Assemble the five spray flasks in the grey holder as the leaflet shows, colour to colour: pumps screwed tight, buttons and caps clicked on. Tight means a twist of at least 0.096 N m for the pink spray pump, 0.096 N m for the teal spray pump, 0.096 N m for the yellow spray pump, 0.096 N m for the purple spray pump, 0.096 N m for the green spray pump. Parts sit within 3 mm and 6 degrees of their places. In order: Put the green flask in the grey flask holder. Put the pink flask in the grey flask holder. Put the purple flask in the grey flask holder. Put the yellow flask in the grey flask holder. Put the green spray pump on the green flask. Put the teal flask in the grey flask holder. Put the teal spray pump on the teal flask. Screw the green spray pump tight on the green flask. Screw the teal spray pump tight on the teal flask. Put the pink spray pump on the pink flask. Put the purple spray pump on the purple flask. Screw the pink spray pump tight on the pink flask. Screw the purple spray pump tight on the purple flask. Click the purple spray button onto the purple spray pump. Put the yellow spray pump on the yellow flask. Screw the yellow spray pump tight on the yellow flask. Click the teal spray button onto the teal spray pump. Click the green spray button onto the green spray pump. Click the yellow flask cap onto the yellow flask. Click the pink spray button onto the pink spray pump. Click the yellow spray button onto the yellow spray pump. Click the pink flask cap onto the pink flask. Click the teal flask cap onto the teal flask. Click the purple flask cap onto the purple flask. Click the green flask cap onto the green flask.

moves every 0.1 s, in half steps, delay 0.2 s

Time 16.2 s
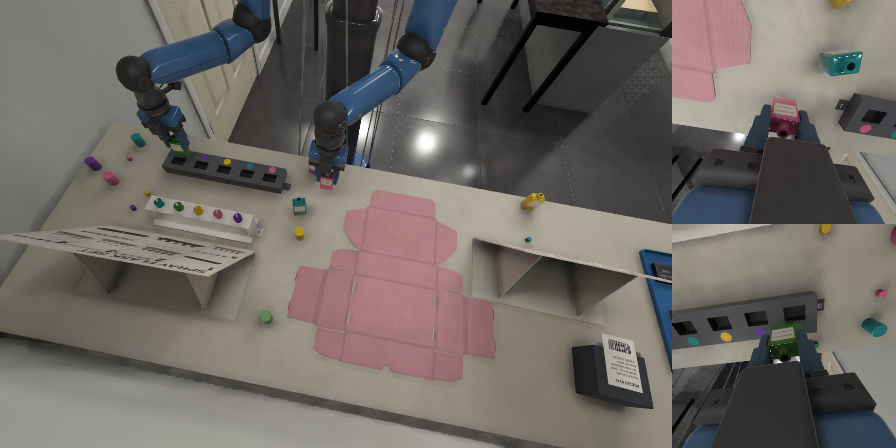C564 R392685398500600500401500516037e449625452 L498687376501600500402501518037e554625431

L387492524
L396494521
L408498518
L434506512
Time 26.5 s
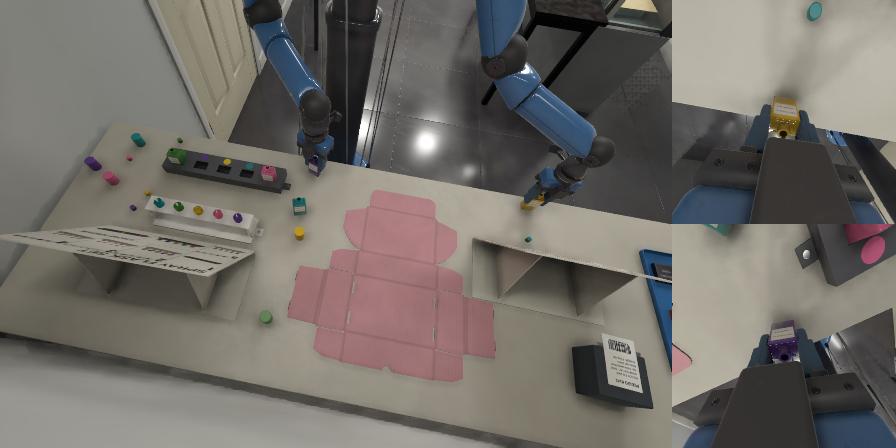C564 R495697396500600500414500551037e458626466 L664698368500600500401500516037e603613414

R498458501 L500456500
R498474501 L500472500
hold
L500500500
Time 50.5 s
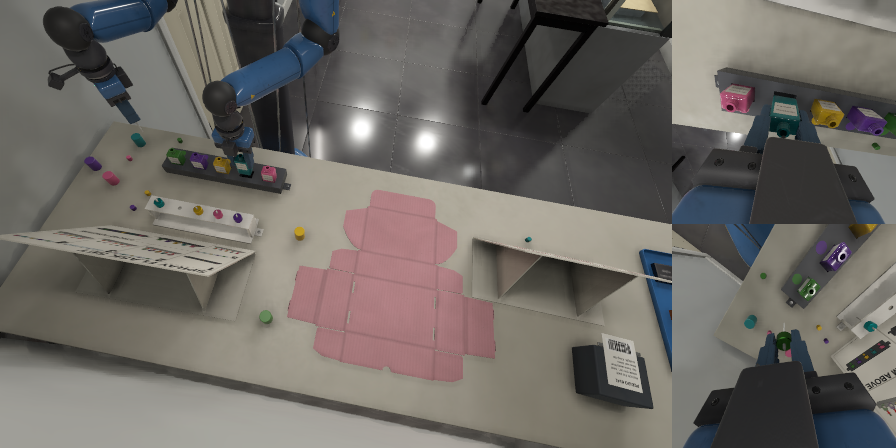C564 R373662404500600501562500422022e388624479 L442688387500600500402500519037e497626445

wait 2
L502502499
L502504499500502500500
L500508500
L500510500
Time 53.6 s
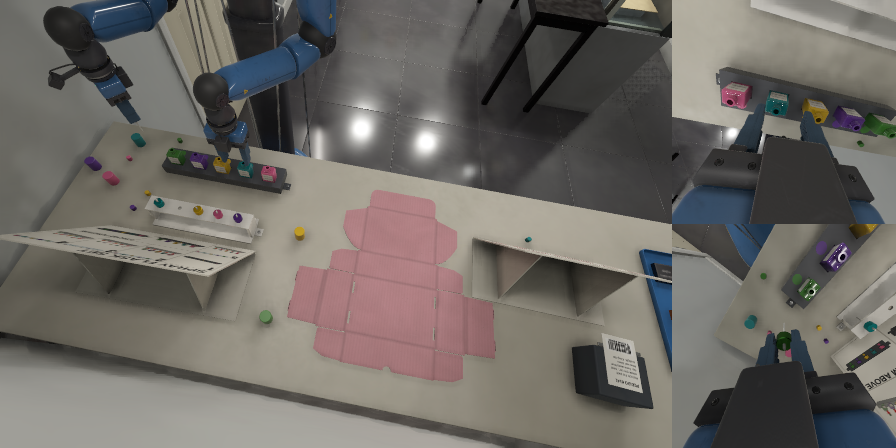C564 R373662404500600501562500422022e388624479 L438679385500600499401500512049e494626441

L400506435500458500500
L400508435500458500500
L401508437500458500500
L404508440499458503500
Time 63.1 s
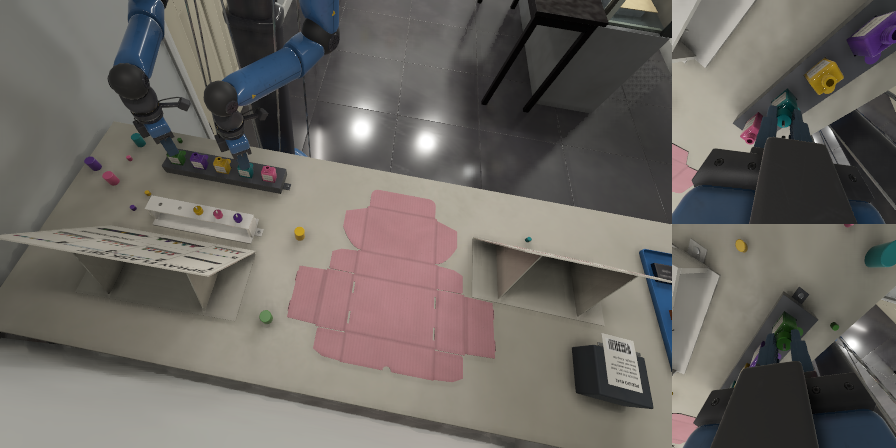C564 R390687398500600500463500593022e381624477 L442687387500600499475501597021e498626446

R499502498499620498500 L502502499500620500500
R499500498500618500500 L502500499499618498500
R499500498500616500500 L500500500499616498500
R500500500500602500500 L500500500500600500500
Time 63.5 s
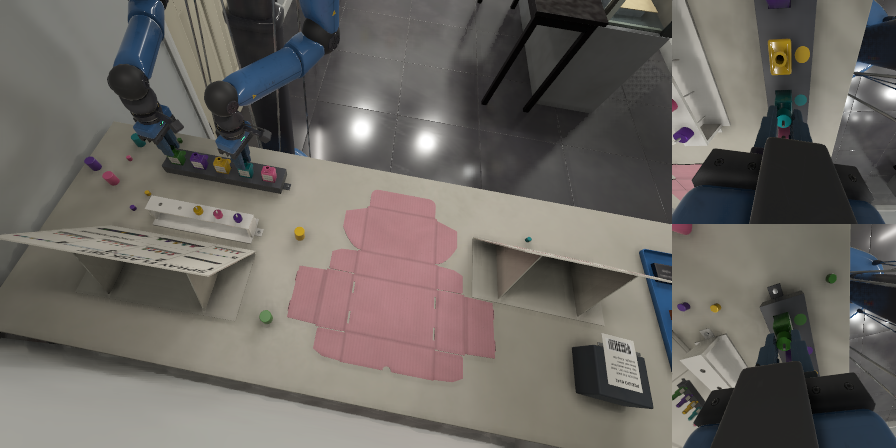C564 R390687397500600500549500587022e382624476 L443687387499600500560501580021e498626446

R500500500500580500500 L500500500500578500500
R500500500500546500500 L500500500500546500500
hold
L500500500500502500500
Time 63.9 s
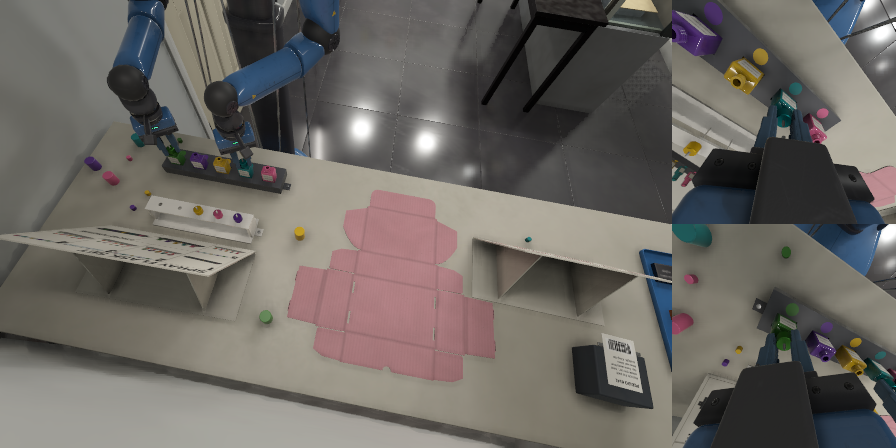C564 R390687397500600501593500536022e382624476 L443687387500600500597500525021e498626446

hold
R502500499500500500514 L500500500500500500514
R502500499500500500510 L500500500500500500510
hold
hold
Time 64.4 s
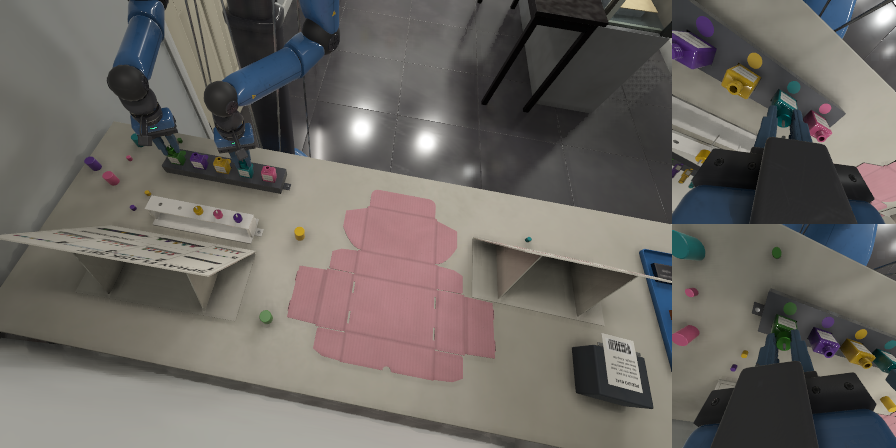C564 R390687397499600501594500534022e382624476 L443687387500600500598500522021e498626446

hold
hold
R500500500500496500500 L500500500500494500500
R498500501500468500500 L500500500500468500500
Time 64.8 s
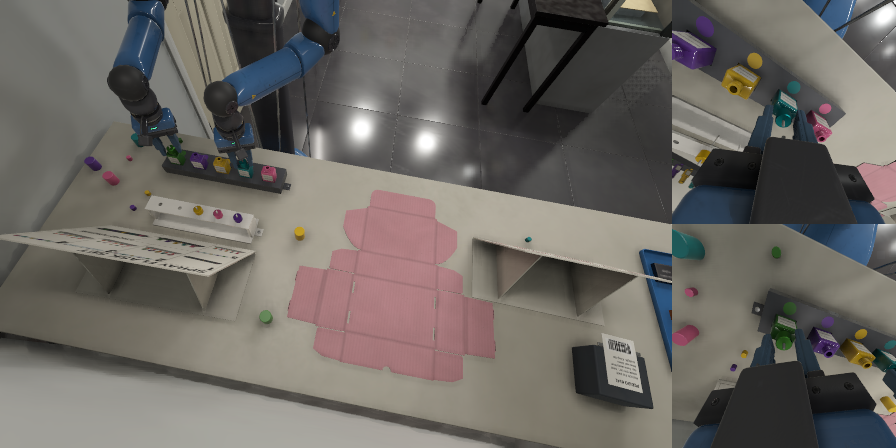C564 R390687397500600501594500534032e382624476 L443687387500600500598500522031e498626446

R500498500500436500500 L500500500500436500500
R500498500500408500500 L500498500500408500500
R501500502500390500500 L500498500500392500500
R501500502500384500500 L500500500500384500500
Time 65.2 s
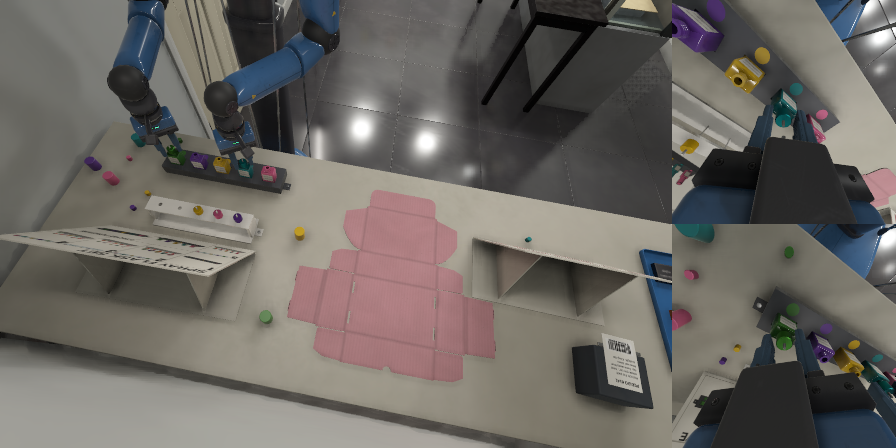C564 R390687397499600500578500563032e382624476 L443687387500600500585500553031e498626446

R502500499500384500500 L502500499500382500500
R502500499500382500500 L502500499500382500500
R500500500500382500500 L500500500500382500500
R501500502500382500500 L501500502500382500500
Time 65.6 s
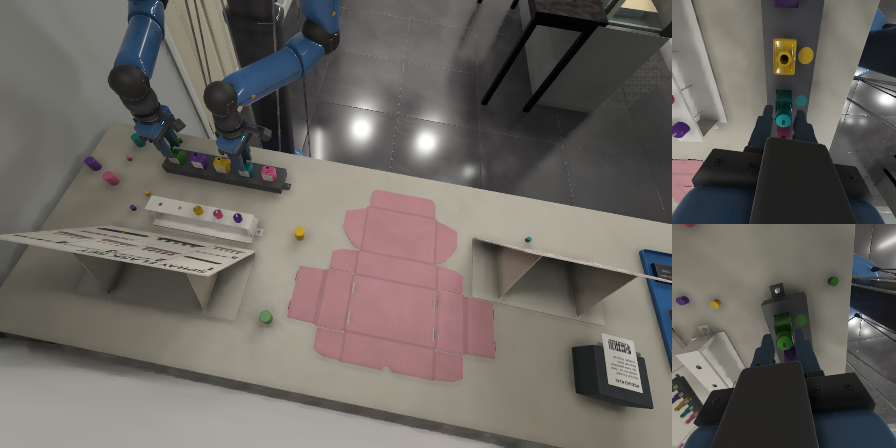C564 R390687397499600500501500600032e381624477 L443687387500600500513500599031e498626446

R501500502502382499500 L501500502500382500500
R501500502502382499500 L500500500500384500500
R500500500500382500500 L500500500500382500500
R498500501500382500500 L500500500500382500500
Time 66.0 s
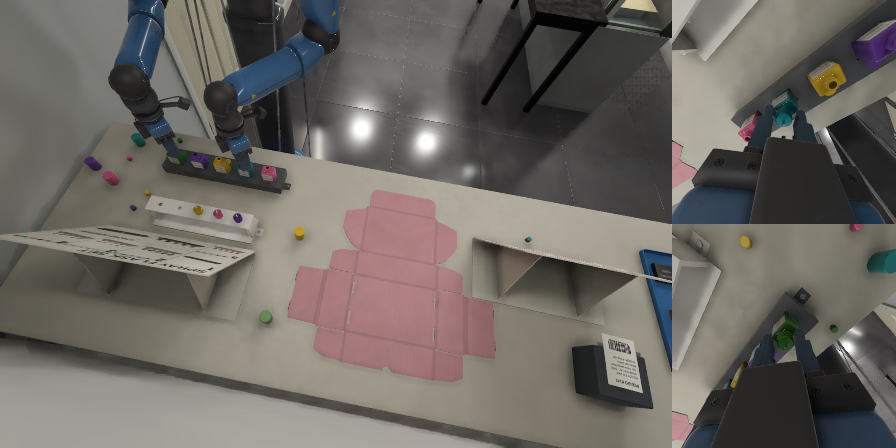C564 R390687397500600500422500563032e381624477 L443687387500600500431501572031e498626445

R498498501500384500500 L500500500500382500500
R500498500500384500500 L500500500501382502500
R500500500500382500500 L500500500501382502500
R500500500500382500500 L500498500500382500500
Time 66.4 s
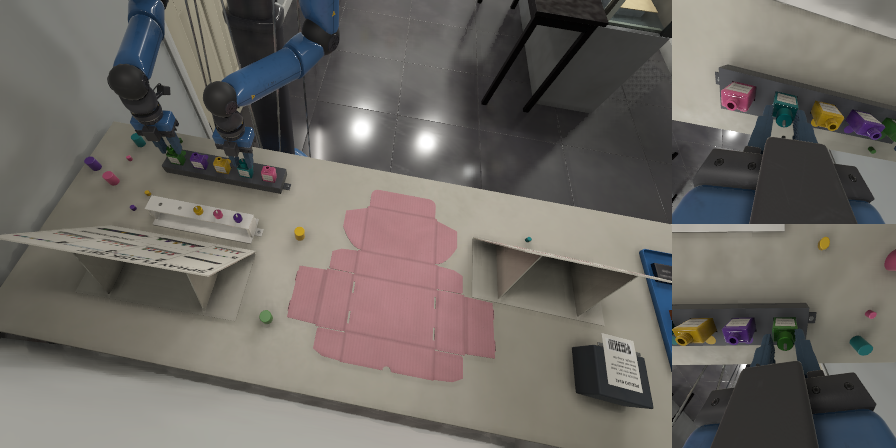C564 R390687397500600500402500479032e381624477 L443687387501600500400501491031e497626445

R500500500500382500500 L500498500500382500500
R500500500500382500500 L500500500500384500500
R500500500500382500500 L500500500500384500500
R500500500500382500500 L498500501500382500500
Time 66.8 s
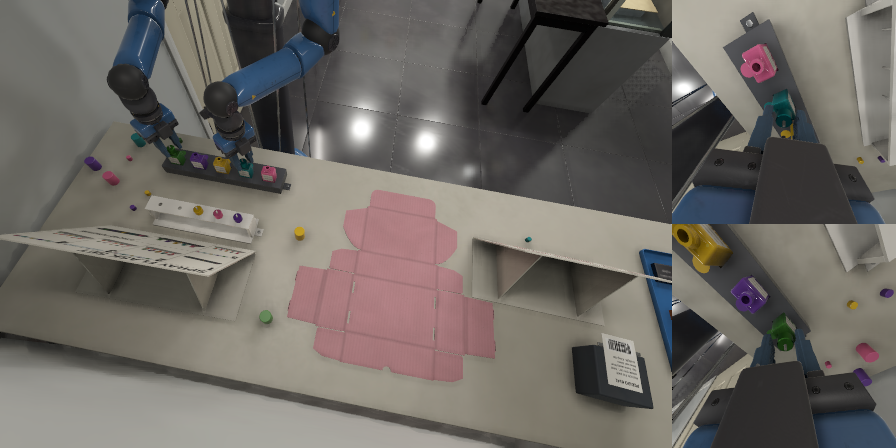C564 R390687397501600500455500411032e382624477 L443687387500600500445500417031e497626445

R500500500500386500500 L500500500500384500500
R500500500500400500500 L500500500500400500500
R500498500500420500481 L500500500500420500481
R500498500500454500500 L501500502500454500500
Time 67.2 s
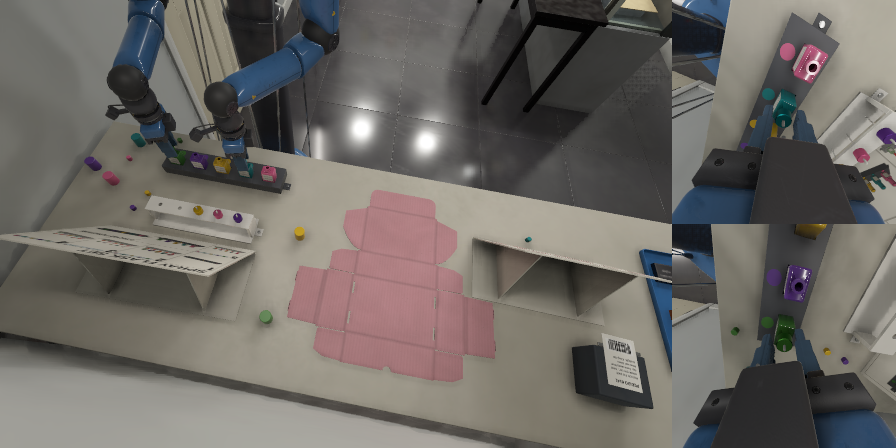C564 R390687397500600501539500408032e382624477 L443687387500600500528501404031e497626445

R500500500
L500498500
hold
hold
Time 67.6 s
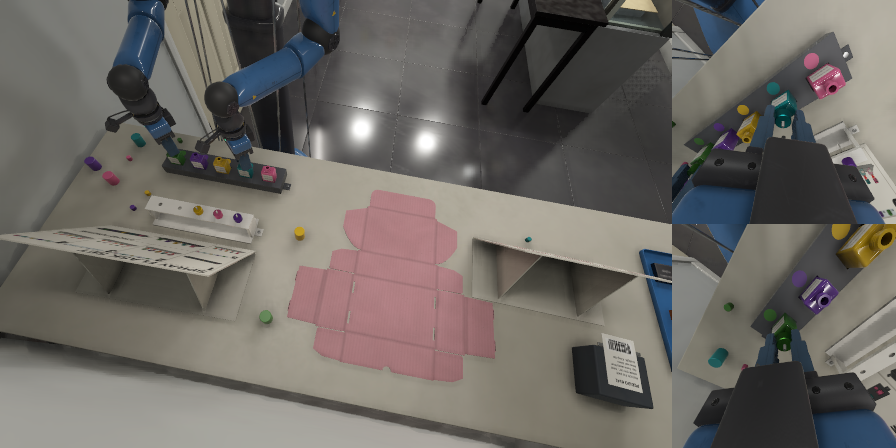C564 R390687397500600501564500423022e382624476 L443687387500600500554500416022e498626446

R500500500500504500500 L500500500500506500500
R500500500500532500500 L500500500500532500500
R500500500500564500500 L500500500500564500500
R500500500500592500500 L500500500500592500500
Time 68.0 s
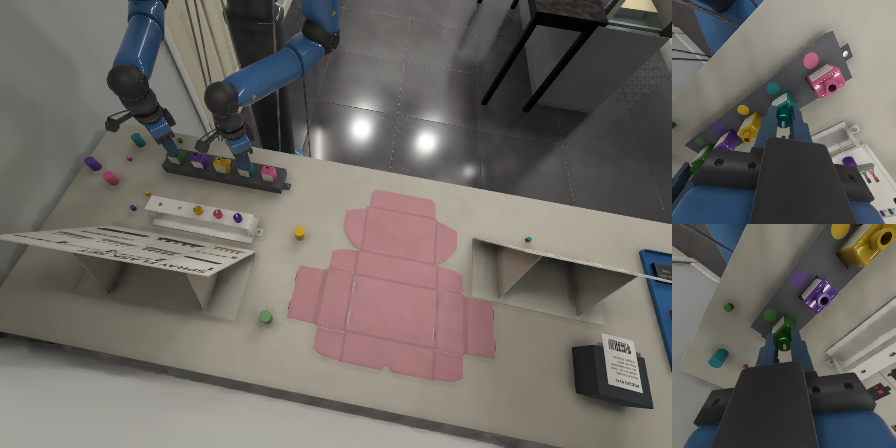C564 R390687397500600501560500420022e382624477 L443687387500600500550501413021e498626446

R500500500500610500500 L500500500500608500500
R500500500500616500500 L500500500500616500500
R501500502500616500500 L500500500500618500500
R501500502500618500500 L501498502500618500500
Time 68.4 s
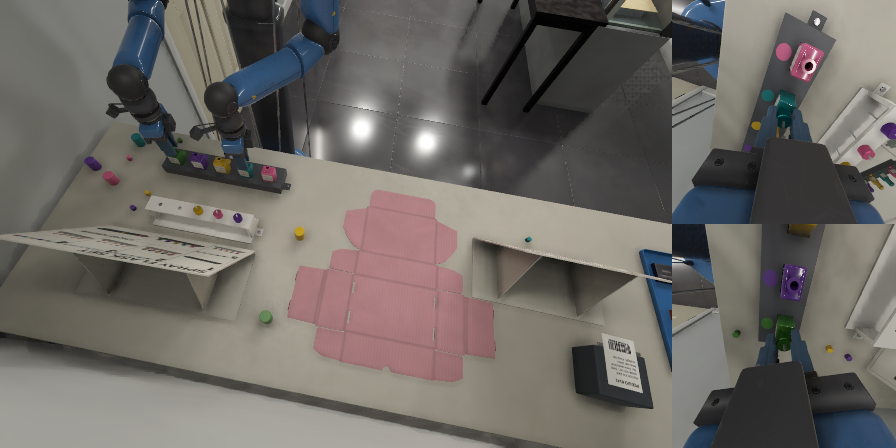C564 R390687397501600500492500400022e382624477 L443687387500600500480500402021e497626445

R501500502502618499500 L501498502500618500500
R501500502502618499500 L501500502500618500500
R501500502502618499500 L501500502502618499500
R501500502500618500500 L501500502502618499500
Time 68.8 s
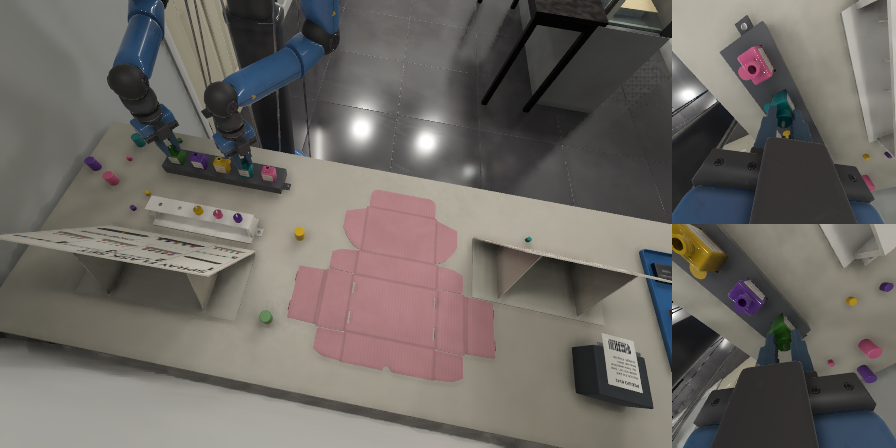C564 R390687397500600500417500444022e382624477 L443687387500600500411500454021e498626446

R501500502500618500500 L500500500500618500500
R502500499499618498500 L501500502500618500500
R502500499499618498500 L501500502499618498500
R502500499500618500500 L502500499499618498500
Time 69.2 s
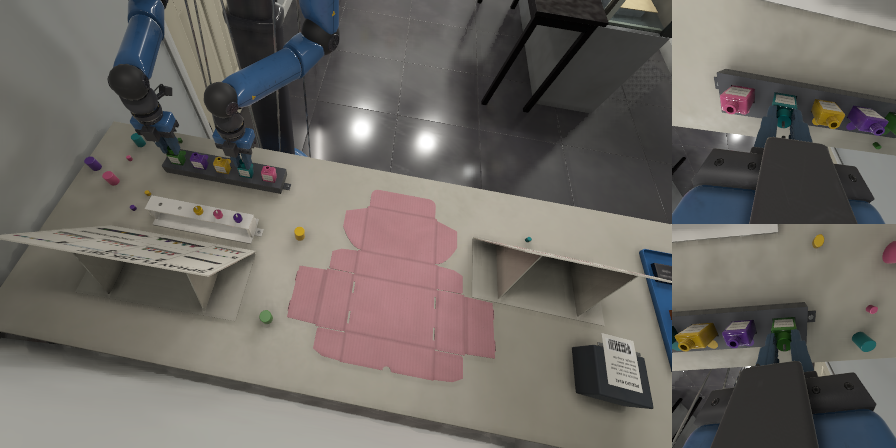C564 R390687397500600499404500529022e381624477 L443688387500600500409500541021e497626445

R502502499500618500500 L502500499500618500500
R502502499499618498500 L502500499500616500500
R503502501499618498500 L502500499500616500500
R502502499499618498500 L500500500500618500500
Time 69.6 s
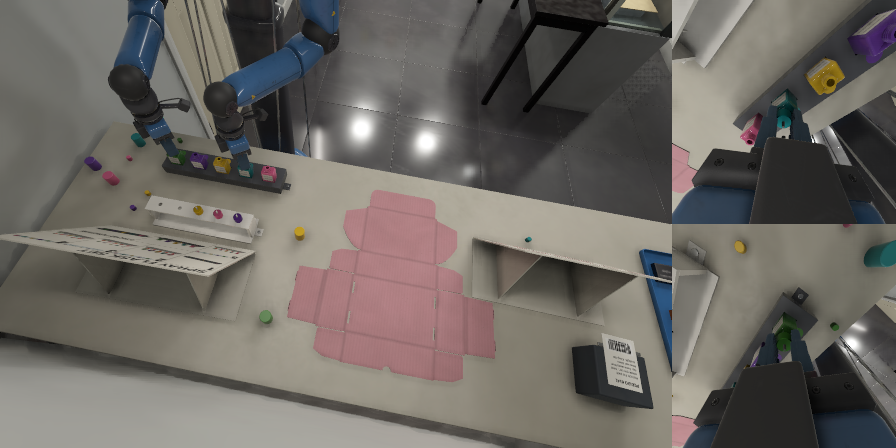C564 R390687397499600500463500593022e381624477 L443688387500600500475500597021e498626446

R502502499500618500500 L500500500500618500500
R500502500500618500500 L500500500500618500500
R500502500500614500500 L500500500500616500500
R500502500500600500500 L500500500500602500500
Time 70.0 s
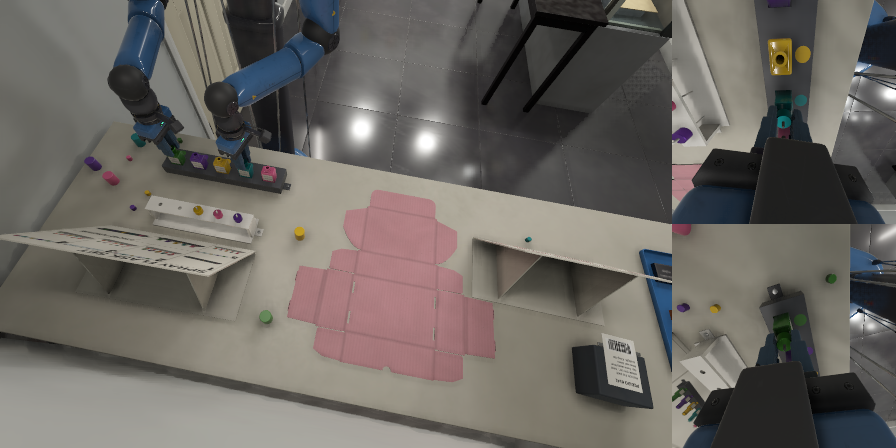C564 R390687397499600500550500587022e381624477 L443688387500600500560500580021e498626446

R502502499500580500500 L500500500500580500500
R503502501500546500500 L503500501500546500500
R501502502500516500500
hold
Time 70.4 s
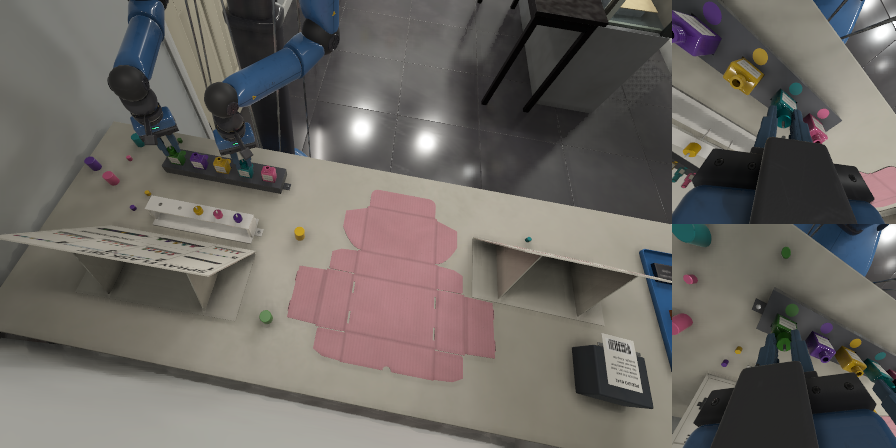C564 R390687397499600501593500536022e381624476 L443688387500600500597500525021e498626446

L500500500
R502500499500500500514 L500500500500500500515
R502500499500500500509 L500500500500500500510
hold
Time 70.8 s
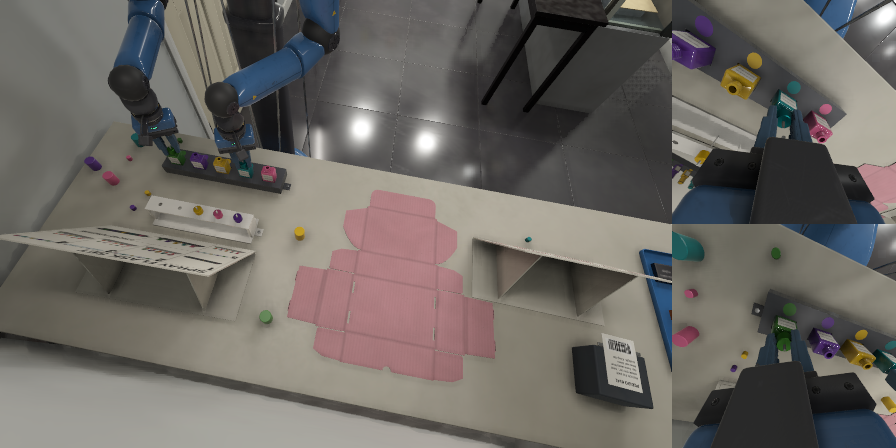C564 R390688398499600500594500533022e381624477 L443688387499600500598501522021e498626446

hold
hold
R500500500
R500500500500494500500 L500500500500494500500
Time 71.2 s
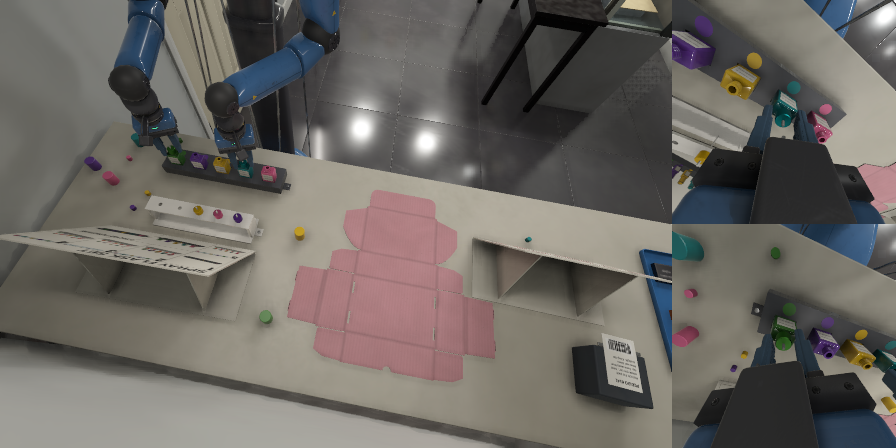C564 R390688397499600500594500533031e381624477 L443688387499600500598501522031e498626446

R500500500500466500500 L500500500500468500500
R500500500500436500500 L500498500500436500500
R498500501500410500500 L500498500500408500500
R498500501500390500500 L500500500500392500500
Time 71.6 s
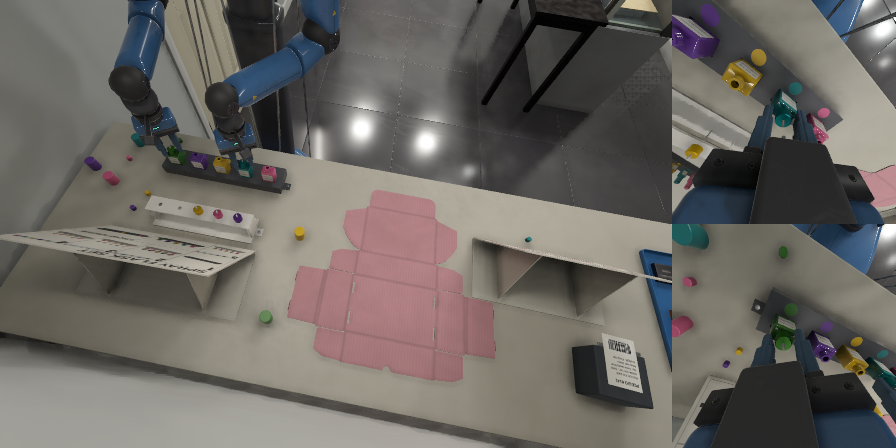C564 R390688397499600500583500556031e381624477 L443688387499600500589501545031e498626446

R500500500500384500500 L500500500500384500500
R500500500500382500500 L500500500502382499500
R500500500500382500500 L500500500502382499500
R500498500500382500500 L500500500500382500500
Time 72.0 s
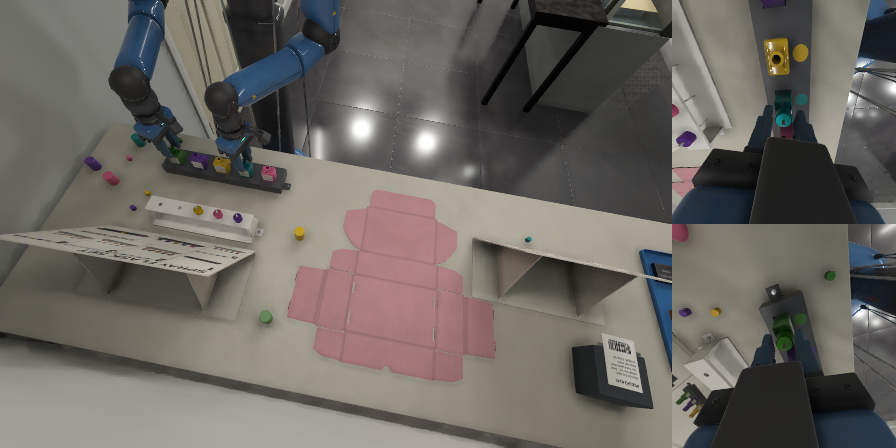C564 R390688397499600500512501599031e381624477 L443688387500600500524500597031e498626446

R501498502502382499500 L501500502500382500500
R501500502502382499500 L501500502500382500500
R500500500500382500500 L500498500500382500500
R500500500500382500500 L500498500500382500500
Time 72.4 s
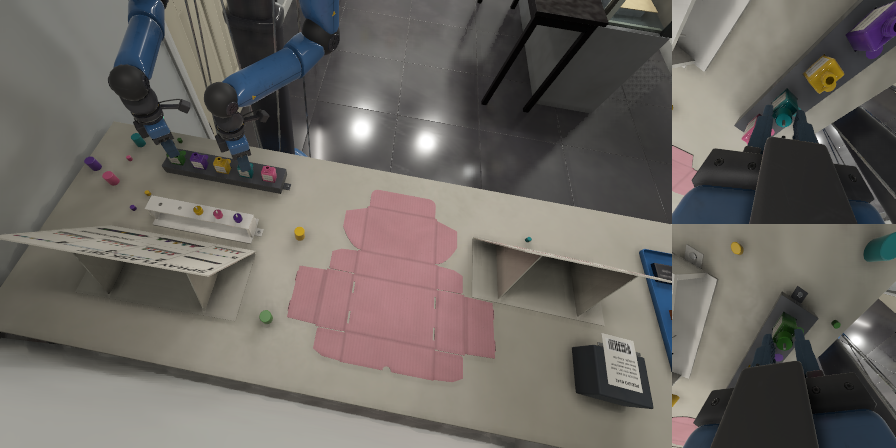C564 R390688398500600500430500571031e382624477 L443688387500600500439500579031e498626446

R500500500500384500500 L500500500500382500500
R500500500500384500500 L500500500500382500500
R500500500500382500500 L500500500500382500500
R500500500500382500500 L500500500500382500500
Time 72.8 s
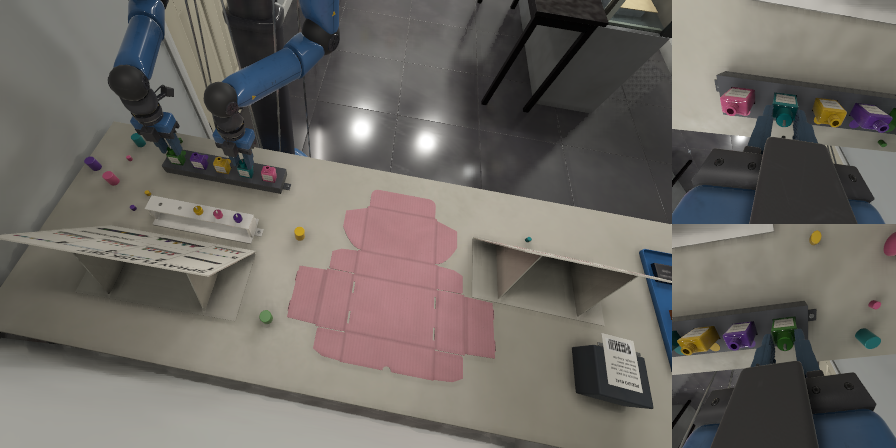C564 R390688397500600500400500491031e382624477 L443688387500600500400500502031e497626445

R500498500500382500500 L500500500500384500500
R500498500500382500500 L500498500500384500500
R500500500500382500500 L500498500500382500500
R500500500500382500500 L500500500500382500500
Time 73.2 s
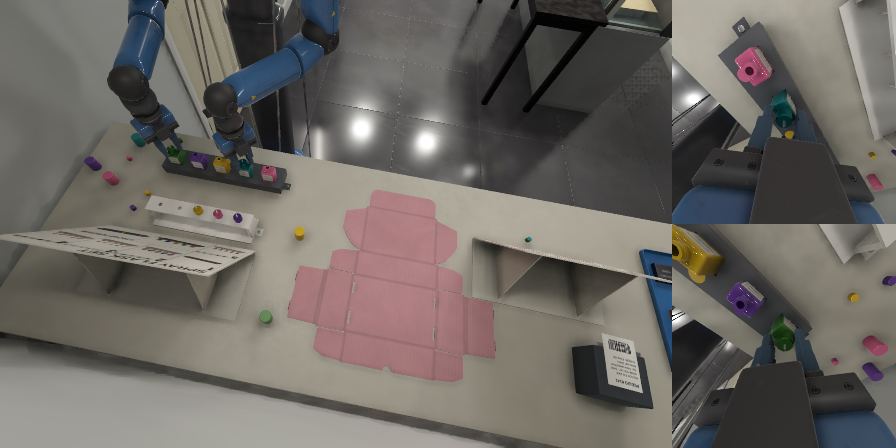C564 R390688397501600500445500416031e382624477 L443688387500600500435501424031e497626445

R500500500500382500500 L500500500500382500500
R500500500500386500500 L500500500500386500500
R500500500500400500500 L500500500498400501500
R500500500500420500481 L501500502498420501481
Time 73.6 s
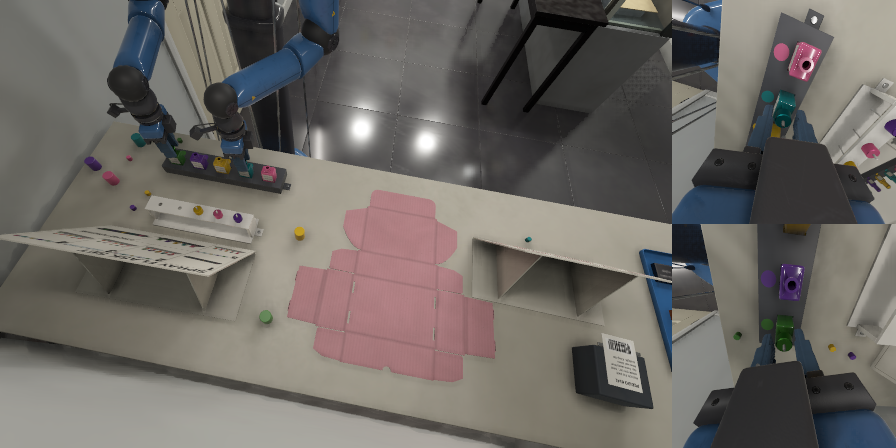C564 R390688397500600501531501405031e382624476 L443688387500600501519501402031e497626445

R500500500500454500500 L501500502500454500500
hold
hold
L500498500500500500500
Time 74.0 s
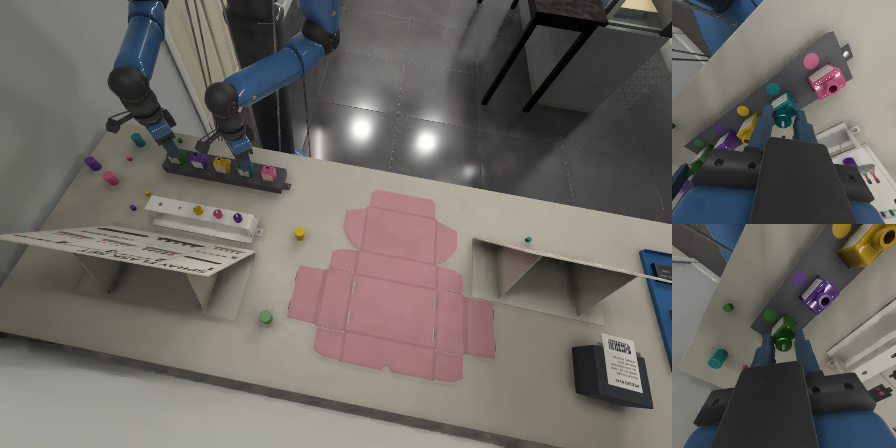C564 R390688397500600501564501423022e382624476 L443688387500600500554500416031e498626446

hold
L500500500
hold
R500498500500504500500 L500500500500506500500
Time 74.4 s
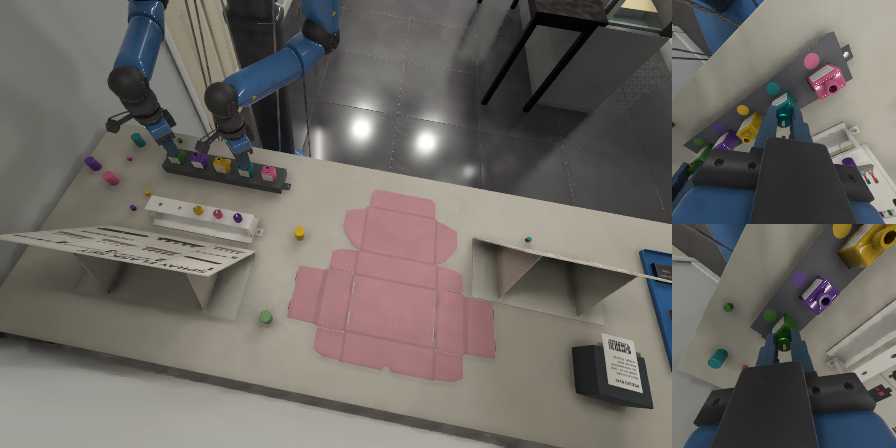C564 R390688397500600501564501423022e382624476 L443688387500600500554500416022e498626446

R500498500500532500500 L500500500500532500500
R500500500498564501500 L500500500500564500500
R500500500498592501500 L500500500500592500500
R500500500500608500500 L500500500500608500500
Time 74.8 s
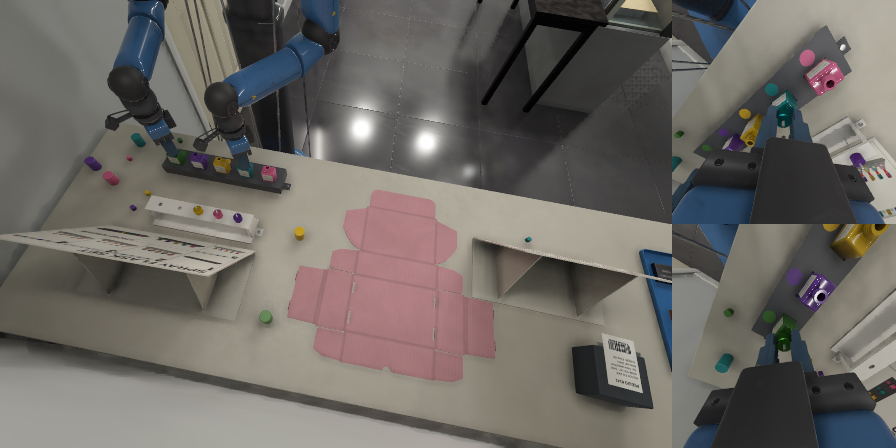C564 R390688397500600500543500410022e382624477 L443688387500600500531500405021e498626446

R500500500500616500500 L500502500500616500500
R500500500500618500500 L500502500500618500500
R501500502500618500500 L501502502500618500500
R501500502500618500500 L501502502502618499500
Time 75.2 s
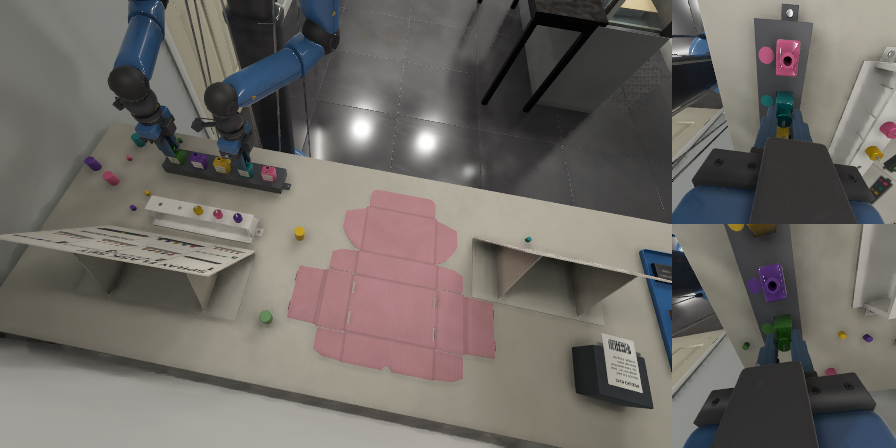C564 R390688397500600500460500408022e382624477 L443688387500600500449500414021e497626445

R501500502500618500500 L501502502502618499500
R501500502499618498500 L501502502500618500500
R503500501499618498500 L501502502500618500500
R503500501502618499500 L501502502500618500500
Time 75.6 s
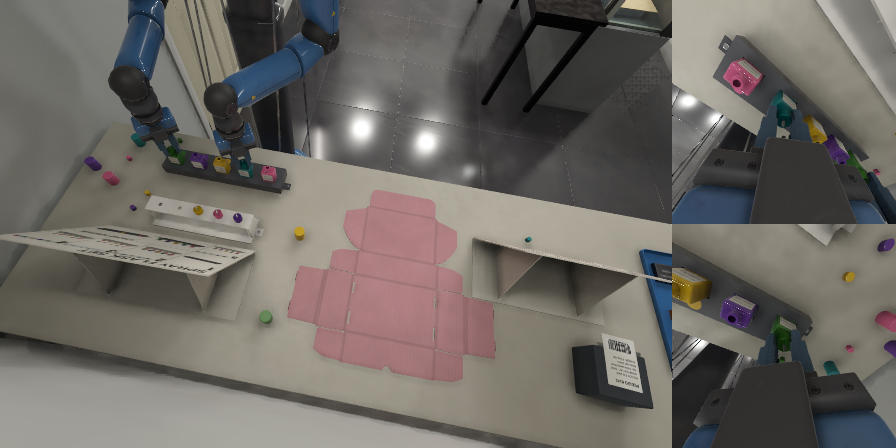C564 R390688397500600499403500474022e381624477 L443688387500600500401500486021e497626445

R502500499502618499500 L503502501500618500500
R502500499499618498500 L503502501501618497500
R502500499499618498500 L503502501501618497500
R502500499499618498500 L503502501500618500500
